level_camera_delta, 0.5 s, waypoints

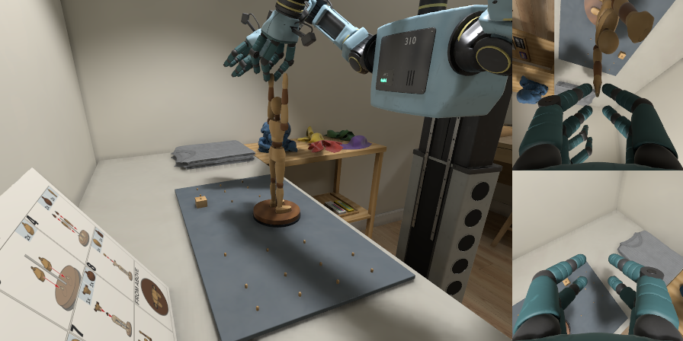R -66 -10 900, -76 63 19, 24 0 97, 29, tips 19 -23 131, 19 23 131, -19 23 131, -19 -23 131. L 27 2 726, -32 88 35, -73 0 -68, 12, tips 18 13 131, 19 -15 131, -19 -15 131, -19 15 131. Base. Camera 1165, -1 34 94, 100 2 0

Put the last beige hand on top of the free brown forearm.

R500500500500500500499t500500499i500500499m500500500r500500500 L500500500500500500495t500496500i500502501m500508500r500492500 B500500500
